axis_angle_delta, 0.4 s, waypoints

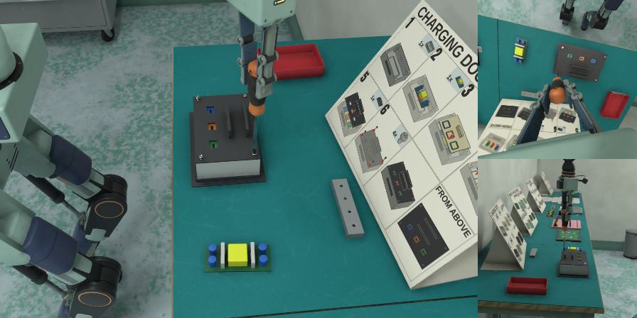R 513 -122 236, 1 -1 -100, -46 89 -1, 31. Base. Camera 435 -707 687, 6 67 -74, 100 -8 0

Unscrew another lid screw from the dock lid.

position: 0.2 -0.1 -0.4; rotation: -0.01 0.02 1.00 43.7; gripper: 0.0
base: 0.0 0.0 0.0
